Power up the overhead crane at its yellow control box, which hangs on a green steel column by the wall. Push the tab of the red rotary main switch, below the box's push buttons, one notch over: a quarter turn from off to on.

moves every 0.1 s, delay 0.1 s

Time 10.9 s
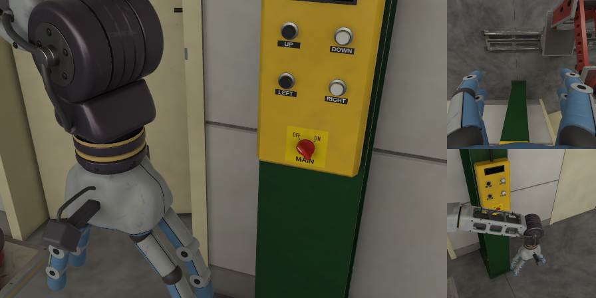C530 R477591343500600500406500534126t518426647i518574647m482574647r482426647e405511403

hold
Rt500508503i500496502m500496502r500504502
Rt500537510i500481507m500481507r500519507
Rt500569507i500458510m500458510r500542510
Rt500592490i500446508m500446508r500554508
Rt500580476i500450502m500450502r500550502
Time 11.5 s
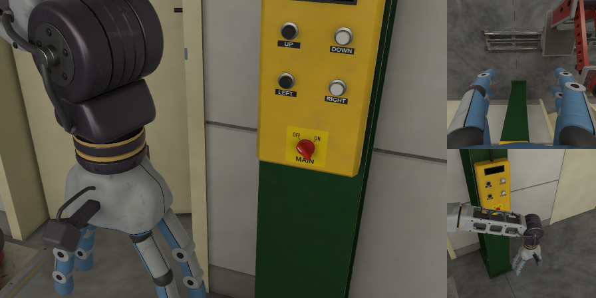C530 R477591343500600500406500534083t518459656i518558653m482558653r482442653e405511403

Rt500548478i500468499m500468499r500532499
Ri500491499m500491499r500509499
Rt499514490i500490500m500497499r500503499
Rt495504495i500473489m500496492r500504492
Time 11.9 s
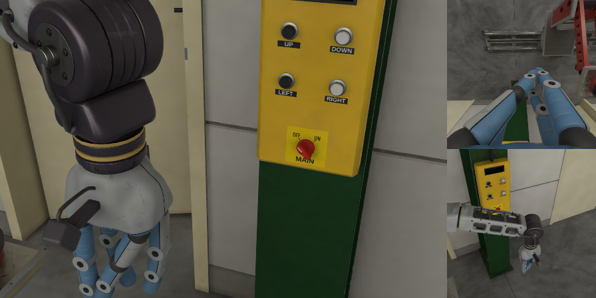C530 R477591343500600500406500534000t518522644i518531658m482512656r482488656e405511403

Rt488488502i500471473m500493475r500507475
Rt485483501i500479457m500499458r500501458
Rt487481501i500487458m500504463r500496463
Ri500496471m500502475r500498475
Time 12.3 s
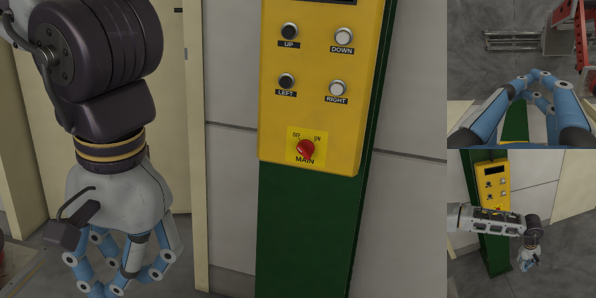C530 R477591343500600500406500534000t507513645i518516642m482506635r482494635e405511403

Rt496492500i500504488m500503492r500498489
Rt498497500i500503495m500503497r500498495
Rm500502497
R500500501i500500498r500498499
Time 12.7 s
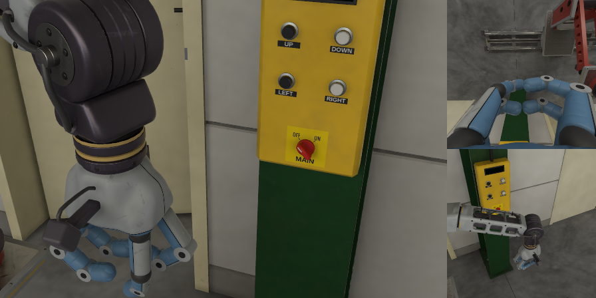C530 R477591343500600500406500534000t500498646i518512611m482510611r482491609e405511403

R501501502501500499500
R503502504502500499500t500502500
R504502507503500498500i500499499
R505503510505500497500
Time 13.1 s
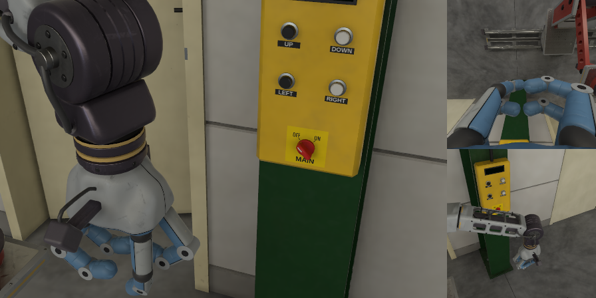C530 R477591344501600501406500534000t500499646i518512609m482511608r482489608e405512403

R506504512506500497500t500500501
R508506514507500496500
R509506517508500495500
R511506518510500494500
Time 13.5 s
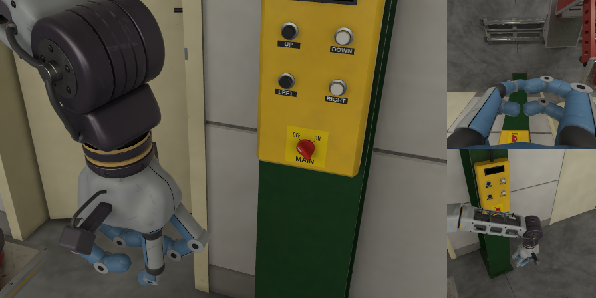C530 R480593350506599510406502534000t500500647i518511608m482511608r482489608e405512403

R513507520511500494500
R514508522512501493500
R515509526512501493500
R516509527513500492500
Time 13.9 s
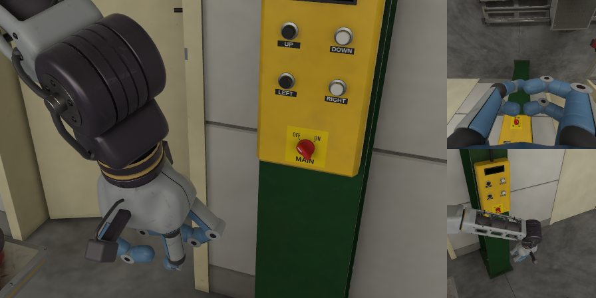C530 R486596359515596525407505535000t500500647i518511608m482511608r482489608e406512402

R517509528514500491500
R517510528515501491500
R517512530516500491500
R518513530516500491500
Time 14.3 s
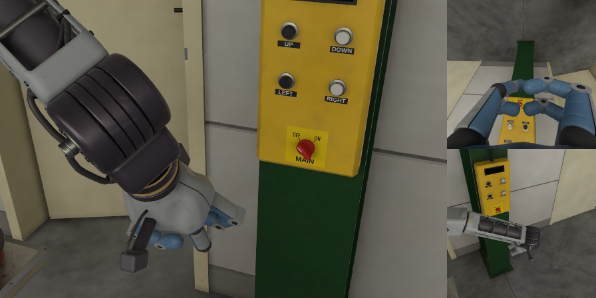C530 R494600372526587543408509537000t500500647i518511608m482511608r482489608e408513401

R518512531516501490500
R519512531516501490500
R519513531516500490500
R519513532516500491500
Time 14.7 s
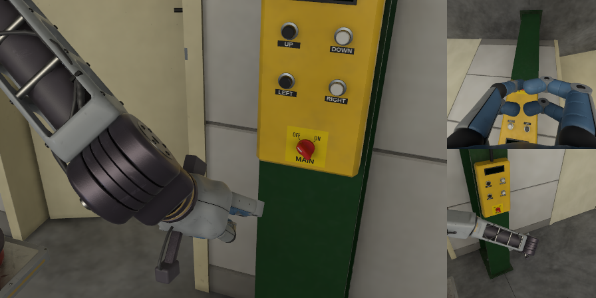C530 R502605385537570561409513540000t500500647i518511608m482511608r482489608e413515398

R519513531515501491500
R518514531515501491500
R518513531515500491500
R517512530515500491500
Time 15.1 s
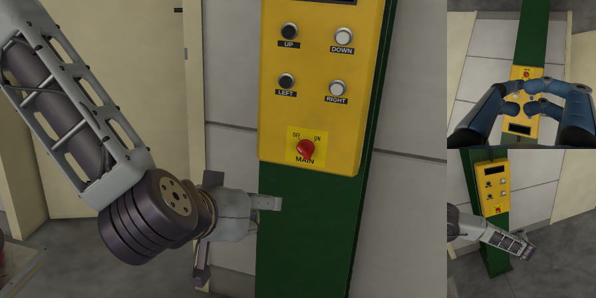C530 R511610399545549574412515544000t500500647i518511608m482511608r482489608e422520395

R516512529514500492500
R514511526513501492500
R513510525512501493500
R512508523511500494500
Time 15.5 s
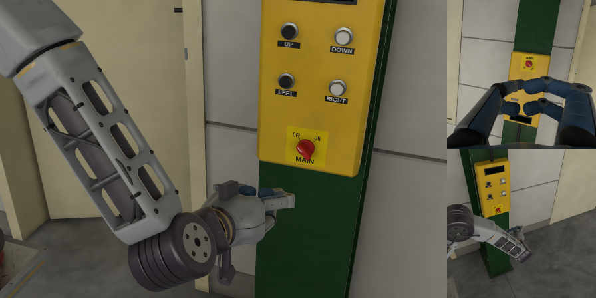C530 R518614412550527582414517547000t500500647i518511608m482511608r482489608e432527393

R513508521510500494500
R512507518508501495500
R510506516507501495500
R507505513506500496500
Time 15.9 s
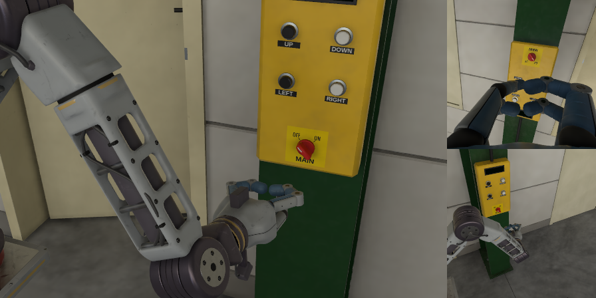C530 R523617421552511584415517550000t500500647i518511608m482511608r482489608e442534393

R506505510505500497500
R504503508504500498500
R502502506503500499500
R501501503
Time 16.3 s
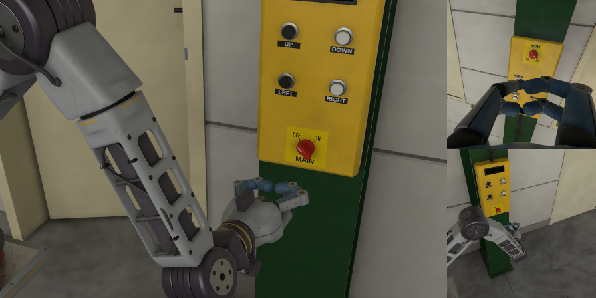C530 R526619426553502585416517552000t500500647i518511608m482511608r482489608e447538394

hold
hold
hold
R502500502
R503501505
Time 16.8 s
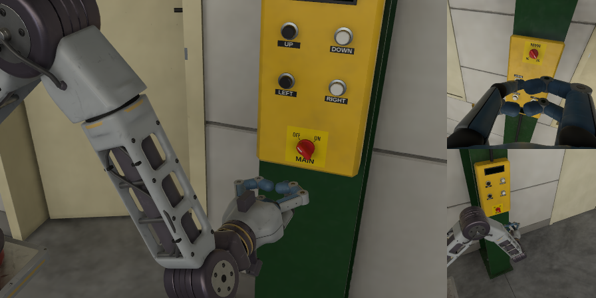C530 R526619427553500585416517552000t500500647i518511608m482511608r482489608e448539394

R506503511
R508504516
R510505521
R512506524
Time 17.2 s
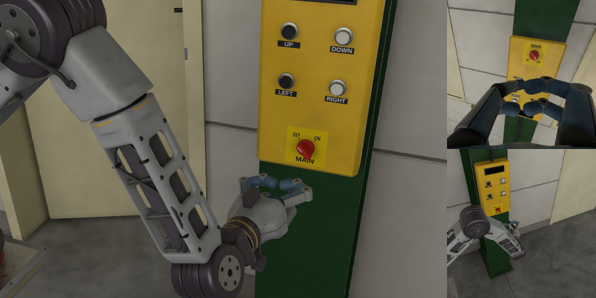C530 R529620431553500585416517552000t500500647i518511608m482511608r482489608e450539397

R514507528
R515507530
R515507530
R515508529
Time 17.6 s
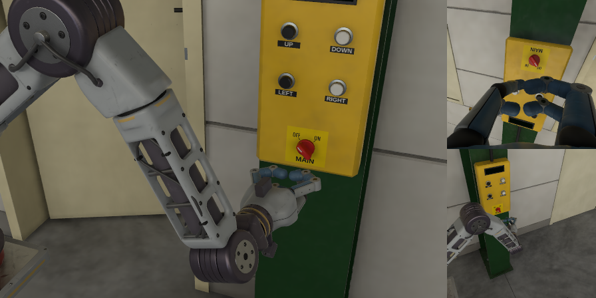C530 R535623443553500585416517552000t500500647i518511608m482511608r482489608e454542403

R513507528
R512505526
R510504522
R508504518
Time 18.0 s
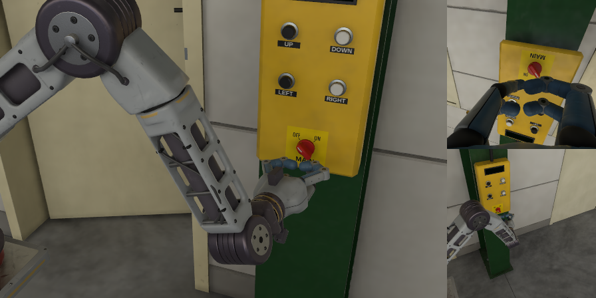C530 R541625455553500585416517552000t500500647i518511608m482511608r482489608e459545411

R506503512
R504502508
hold
hold
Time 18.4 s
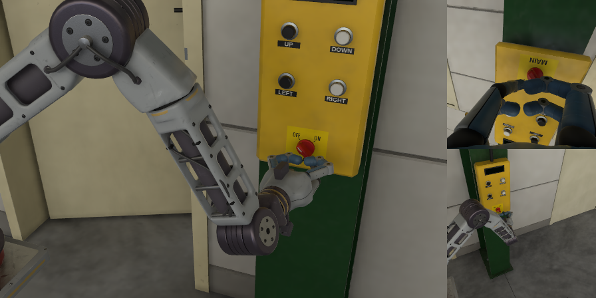C530 R544627461553500585416517552000t500500647i518511608m482511608r482489608e461547415

hold
R501500501
R501500503
R502500506
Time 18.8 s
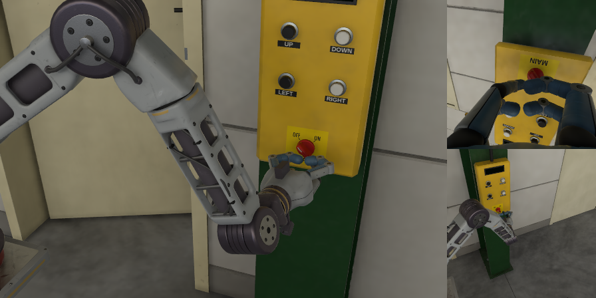C530 R544627461553500585416517552000t500500647i518511608m482511608r482489608e461547415

R503500508
R504500510
R504500511
R504500510
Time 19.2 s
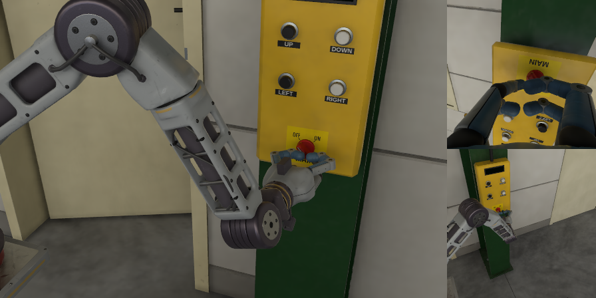C530 R545627465553500585416517552000t500500647i518511608m482511608r482489608e461547417

R503501509
R502501507
R502500504
R500500502
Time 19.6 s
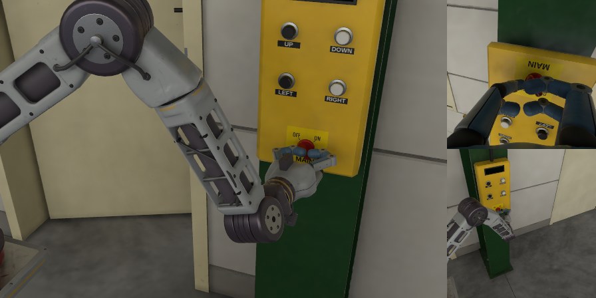C530 R547627468553500585416517552000t500500647i518511608m482511608r482489608e462548419

R498501501
R498502501
R499502500
R499503500
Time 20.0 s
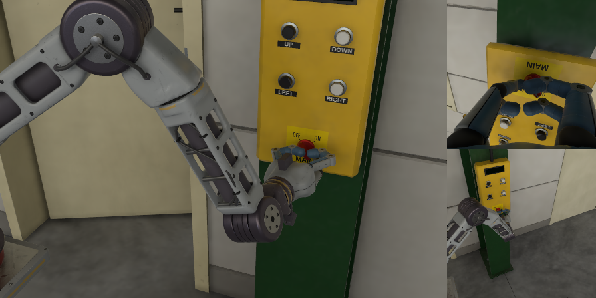C530 R546628469553500585416517552000t500500647i518511608m482511608r482489608e462548420

R499503500
R500503500
R500503500
R500503500
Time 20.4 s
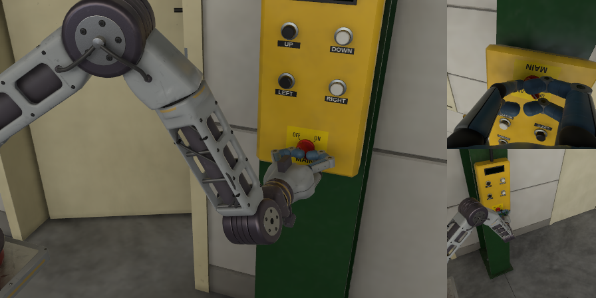C530 R546629469553500585416517552000t499499647i518511608m482511608r482489608e462548420

R499503501t501502499
R499503501
R499503500t502503499
hold
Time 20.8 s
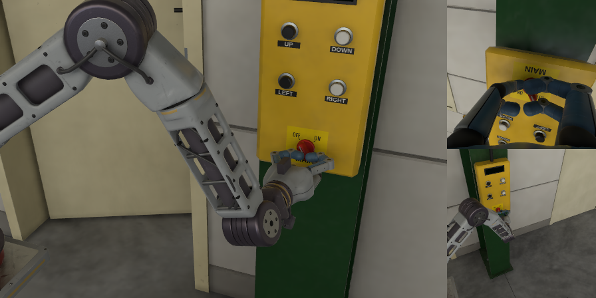C530 R546630469553500585416517552000t500499647i518511608m482511608r482489608e463549420

Rt501503499
hold
hold
hold
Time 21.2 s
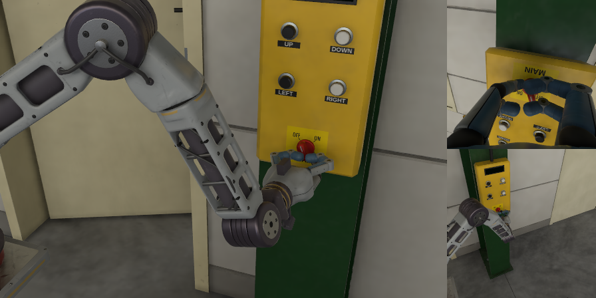C530 R546630469553500585416517552000t501500647i518511608m482511608r482489608e463549420

R499501501
R498501501
R498501501
R498502500
R497502501
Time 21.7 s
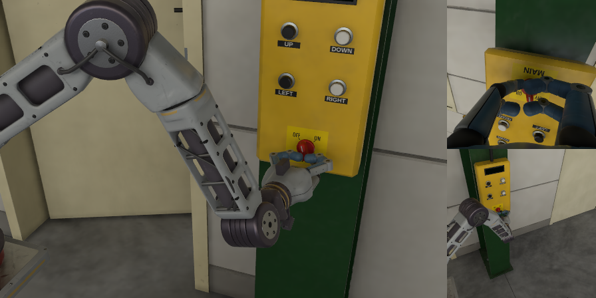C530 R545630469553500585416517552000t501500647i518511608m482511608r482489608e463549420

R497502501t500502499
R498502501
R498502501
R498502501t500502499
